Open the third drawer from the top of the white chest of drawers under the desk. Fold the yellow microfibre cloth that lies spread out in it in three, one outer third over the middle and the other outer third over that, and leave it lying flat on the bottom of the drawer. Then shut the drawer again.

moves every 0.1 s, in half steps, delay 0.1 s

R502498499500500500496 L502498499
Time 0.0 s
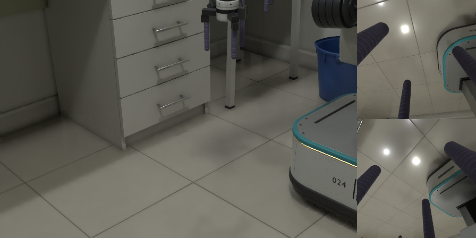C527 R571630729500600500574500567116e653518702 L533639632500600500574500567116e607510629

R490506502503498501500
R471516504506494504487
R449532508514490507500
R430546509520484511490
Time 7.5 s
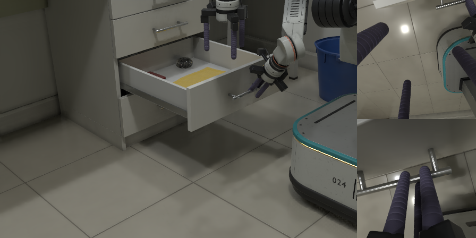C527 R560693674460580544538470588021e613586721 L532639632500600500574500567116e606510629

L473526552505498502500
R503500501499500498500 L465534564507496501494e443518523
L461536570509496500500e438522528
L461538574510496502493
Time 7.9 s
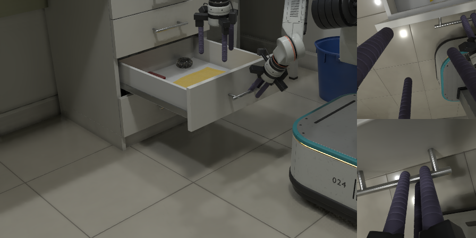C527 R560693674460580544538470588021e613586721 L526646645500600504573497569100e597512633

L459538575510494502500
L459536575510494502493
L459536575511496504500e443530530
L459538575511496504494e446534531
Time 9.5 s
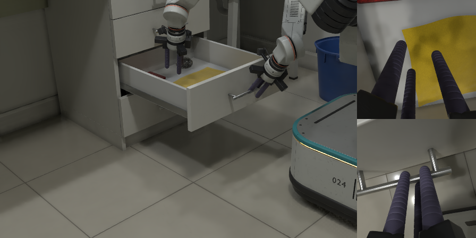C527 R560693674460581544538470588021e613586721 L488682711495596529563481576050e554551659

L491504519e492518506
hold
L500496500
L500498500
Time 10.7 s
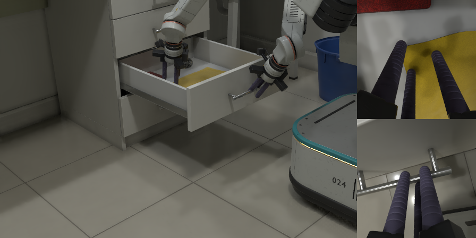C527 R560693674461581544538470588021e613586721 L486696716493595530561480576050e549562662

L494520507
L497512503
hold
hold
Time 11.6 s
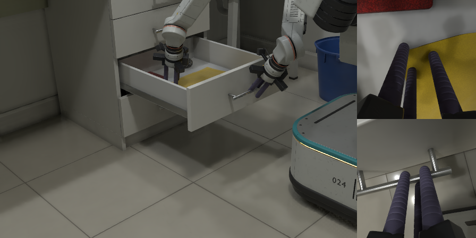C527 R560693674461581544537470588021e613586722 L487699717492595530561480577040e548566663

L516504497499500498490
L517504499500500500490
L517502499500500500490
L513502499499500498490
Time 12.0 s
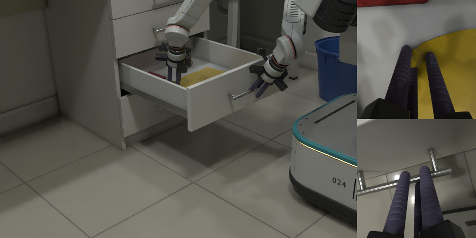C527 R560693674461581544537470588021e613586722 L489700717492595530561481577028e549565663

L506500499501500497490
hold
L502500499500500500495
L502500499498500501495
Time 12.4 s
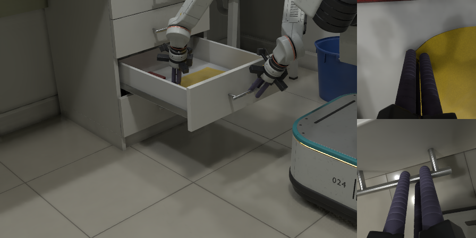C527 R560693674461581544537470588021e613586722 L490700717493595531561480577010e549564663

L502500499500500500495
hold
Le483502486
Le475500478
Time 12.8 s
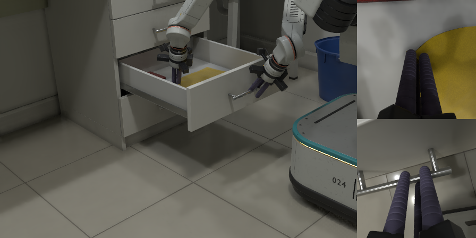C527 R560693674461581544537470588021e613586721 L490700717493595531561480577009e549564663

Le475502478
Le475504478
Le478504479
Le481504482
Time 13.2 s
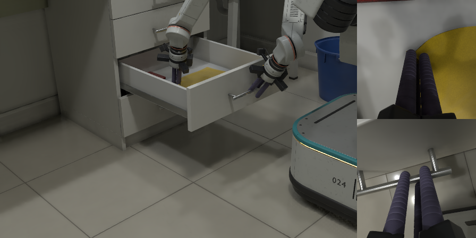C527 R560693674461581544537470588021e613586722 L490700717493595531561480577009e544563658

Le481506482
Le480506480
Le481506482
Le480506480
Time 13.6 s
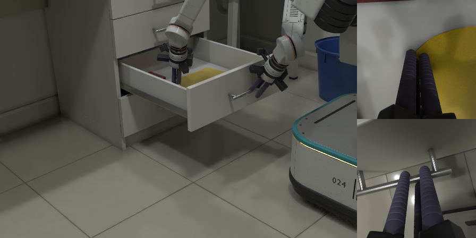C527 R560693674461581544537470588021e614586722 L490700717493595531561480577009e540563653

Le481508482
R503500501500500500500 Le484508483
Le483508481
Le484510483
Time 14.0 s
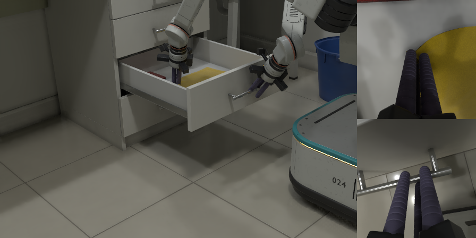C527 R560693674461581544537470588021e614586722 L490700717493595531561480577009e536564649

Le485510485
Le484510483
Le484512483
Le484512483
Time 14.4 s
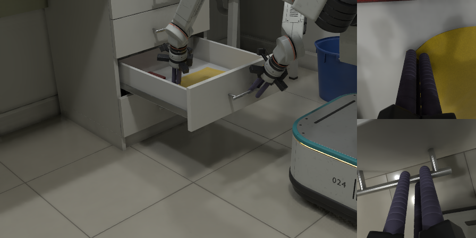C527 R560693674461581544537471588021e614586722 L490700717493595531561480577008e532565645

Le483512481
Le483514481
Le483516481
Le483516481
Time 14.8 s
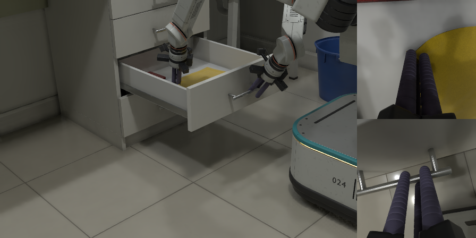C527 R560693674461581544537471588021e614586722 L490700717493595531561480577008e529566641

Le483516481
Le483518481
Le483520481
Le481522478
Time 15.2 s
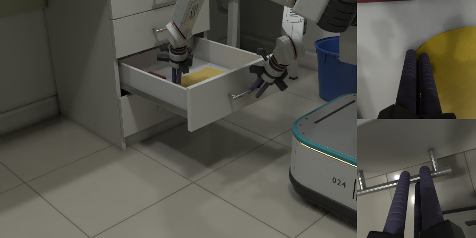C527 R560693674460581544537471588021e614586722 L490700717493595531561480577008e525569635

L505492498497500503500
L512482497495500509500e519474518
L521470497491500515500e540452541
L525460493488500518500e562436556
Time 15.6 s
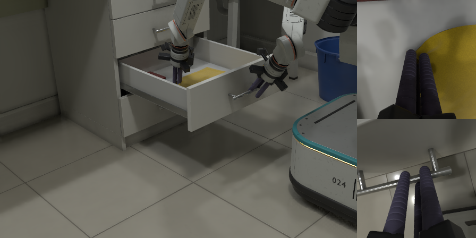C527 R560693674460581544537471588021e614586722 L492699717490595529562483577008e526567636

L528458494486500522500e577436564
L531460497484498523500e582448566
L537464503482498523500e588460570
L542470510480498524500e593474570
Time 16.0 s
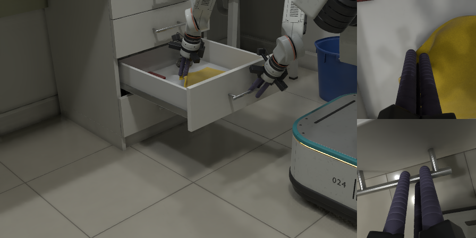C527 R560693674461581544537471588021e614586722 L498690716476595520563500578008e542553648

L545476517481496526500e590490569
L546478525481490526500e583504564
L540482535484484523500e571522560
L532490543487478519500e544538550
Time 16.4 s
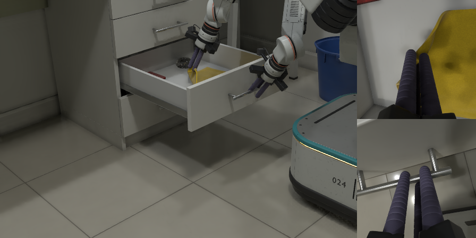C527 R560693674461581544537471588021e613586722 L507685719458590506557522579008e562548663

L520496544491472515500e513552540
L508498542494468511500e494562531
L498500540494468507500e483568525
L487504534496470506500e478572521
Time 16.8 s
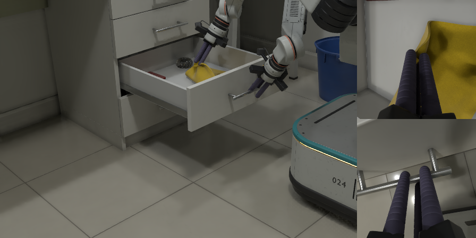C527 R560693674461581544537470588021e613586721 L511684729448585489537534586008e567558672

L484504527498476505500e481566515
L488502518499482503500
L494498511501490502500
hold
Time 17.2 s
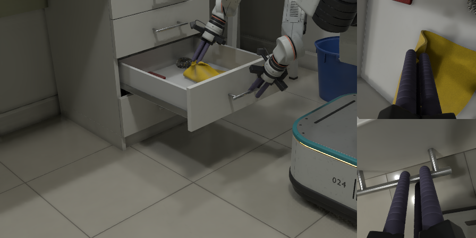C527 R560693674461581544537471588021e613586721 L509685735450583477519537591008e564571675

L500498500500500500500
hold
hold
hold
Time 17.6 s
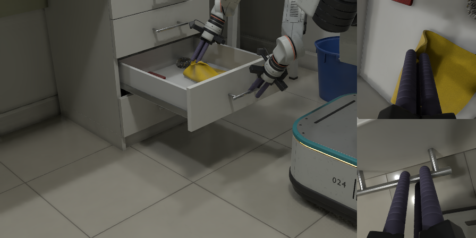C527 R560693674461581544537471588021e614586722 L508685736450583476518537591008e564572676

hold
L502496499
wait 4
L501498497
L497506493495500504500
L493516490492500508500
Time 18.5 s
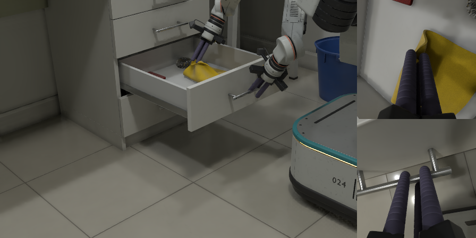C527 R560693674461581544537471588021e613586721 L509685735450583476518537591008e564572676

L494524487492500508500e496538511
L494528487492500508500e489542505
L493528490494500507500e491540504
L497522493496500506510
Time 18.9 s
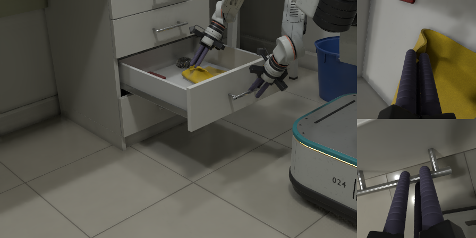C527 R560693674461581544537471588021e614586722 L507690733446579471515543589008e563578677

L501508502499500503508
L505498511500500500515
L508492514
L508492514500500500517
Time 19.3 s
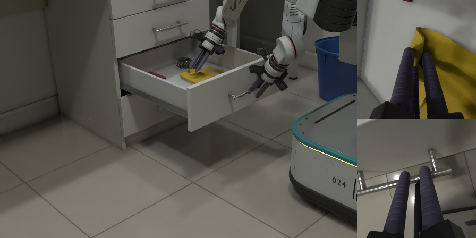C527 R560693674460581544537471588021e613586722 L507693733444577470514545588018e564583678

L507490515
L510490513
L517482508504500498500
L521474504506500495505
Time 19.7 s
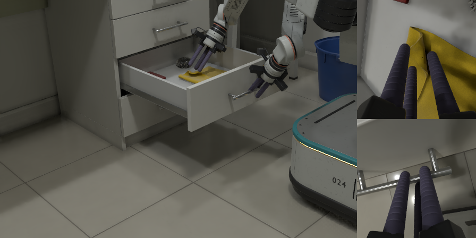C527 R560693674460581544537471588021e614586722 L509691737444577470514545588035e565584679

L524472509513500490500
L526478515518498487503
L523482523522498486500
L521488528526498484500
